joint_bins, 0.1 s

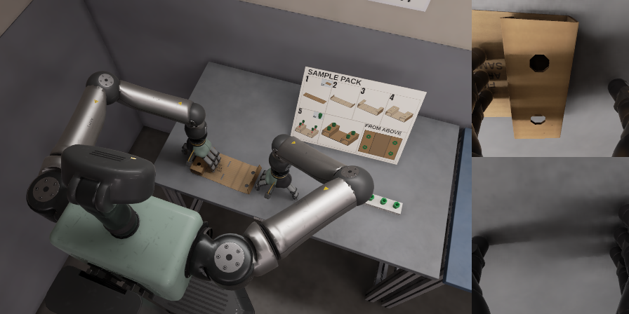R joints 93 42 -121 106 -61 -5 66, 471 -236 19, -1 0 -100, 7 100 0, 124, tips 0 -72 145, 23 70 146, 0 70 147, -23 69 147. L joints 93 15 -120 94 -65 -1 74, 496 89 24, 0 8 -100, 8 99 8, 117, tips 0 68 145, 23 -67 146, 0 -67 146, -23 -67 146. Torso joints 806. Base. Camera -99 -364 1348, 43 21 -88, 36 -93 -5

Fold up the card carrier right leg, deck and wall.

128 128 128 128 128 128 128 250 128 128 128 128 128 128 128 128 128 128 128 128 128 128 128 128 128 128 128 207 128 128 128 128 128 128 128 128 128 128 128 128 128 128 128 128
